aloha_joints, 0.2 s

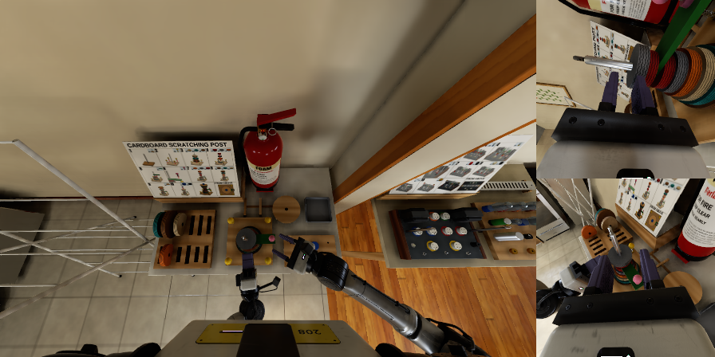R joints -18 40 -46 133 29 -19 -18, 225 -40 282, 43 85 -29, 89 -45 1, 42. L joints -33 13 -49 96 -120 -65 27, 184 78 164, 99 12 0, 0 1 -100, 24. Torso joints 538. Base. Head 0 69. Camera 216 0 913, 36 0 -93, 0 -100 0
[-0.568, 0.227, -0.847, 1.670, -2.098, -1.137, 0.466, 0.25, -0.311, 0.701, -0.802, 2.326, 0.511, -0.331, -0.322, 0.45, 0.538, 0.000, 0.000, 0.000, 0.001, 1.201]

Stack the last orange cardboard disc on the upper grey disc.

[-0.610, 0.226, -0.831, 1.722, -2.049, -1.132, 0.464, 0.29, -0.313, 0.700, -0.802, 2.326, 0.510, -0.331, -0.322, 0.45, 0.538, 0.000, 0.000, 0.000, 0.002, 1.201]
